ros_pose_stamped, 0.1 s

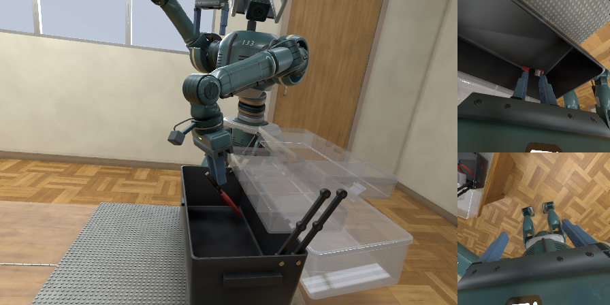R 289 12 504, 0 0 -100, 0 -100 0, 110. L 569 348 148, -27 11 -96, -36 -93 0, 23. Camera 1053 739 401, -76 -58 -29, -63 77 11
right_pose: {position: {x: 0.2887, y: 0.0116, z: 0.5045}, orientation: {x: -1.000, y: 0.000, z: 0.000, w: 0.001}}
right_gripper: {position: 0.1100}
left_pose: {position: {x: 0.5687, y: 0.3480, z: 0.1484}, orientation: {x: -0.972, y: 0.183, z: 0.145, w: 0.030}}
left_gripper: {position: 0.0233}

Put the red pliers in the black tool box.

right_pose: {position: {x: 0.2885, y: 0.0116, z: 0.5046}, orientation: {x: -1.000, y: 0.000, z: -0.001, w: 0.001}}
left_pose: {position: {x: 0.5679, y: 0.3474, z: 0.1464}, orientation: {x: -0.972, y: 0.183, z: 0.146, w: 0.030}}
left_gripper: {position: 0.0000}
